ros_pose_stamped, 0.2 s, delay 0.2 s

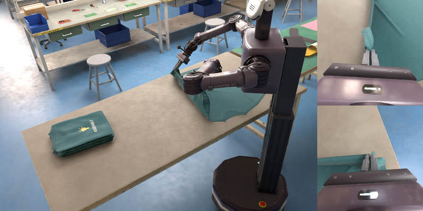R 590 -448 109, 57 41 -71, 58 -81 0, 4. L 346 -92 163, 33 -47 -82, -82 -58 0, 4. Base. Camera 225 1437 1147, 22 -78 -58, -97 -21 -8
right_pose: {position: {x: 0.5899, y: -0.4485, z: 0.1086}, orientation: {x: -0.882, y: -0.281, z: -0.360, w: 0.117}}
right_gripper: {position: 0.0041}
left_pose: {position: {x: 0.3459, y: -0.0919, z: 0.1626}, orientation: {x: 0.848, y: -0.438, z: 0.265, w: 0.139}}
left_gripper: {position: 0.0038}
base: {forward: 0.0000, left: 0.0000, turn_left: 0.000}

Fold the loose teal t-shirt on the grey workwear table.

right_pose: {position: {x: 0.6105, y: -0.4289, z: 0.1093}, orientation: {x: -0.882, y: -0.281, z: -0.361, w: 0.116}}
right_gripper: {position: 0.0005}
left_pose: {position: {x: 0.3669, y: -0.0730, z: 0.1636}, orientation: {x: 0.848, y: -0.438, z: 0.265, w: 0.139}}
left_gripper: {position: 0.0000}
base: {forward: -0.0197, left: -0.0182, turn_left: -0.001}
